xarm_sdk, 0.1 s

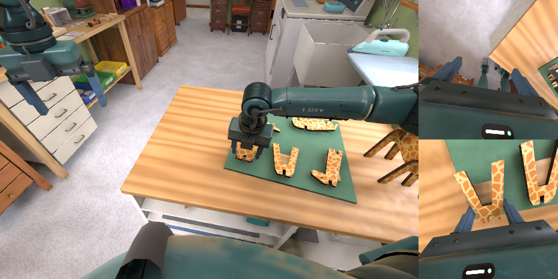R 442 -226 894, 12 -8 -99, -55 -84 0, 62. L 513 182 1096, 0 0 -100, 0 -100 0, 110. Base. Camera 107 -21 1334, 68 -18 -72, -25 -97 0
right.set_servo_cartesian([441.7, -226.2, 894.5, 180.0, -7.9, -33.1])
right.set_gripper_position(476)
left.set_servo_cartesian([513.1, 181.6, 1095.5, 180.0, 0.0, 0.1])
left.set_gripper_position(850)
base.move(0.0, 0.0, 0.0)

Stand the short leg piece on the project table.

right.set_servo_cartesian([442.2, -226.1, 896.3, 180.0, -8.0, -33.1])
right.set_gripper_position(403)
left.set_servo_cartesian([513.0, 181.5, 1095.6, 180.0, 0.0, 0.1])
base.move(-0.3, 0.0, 0.0)
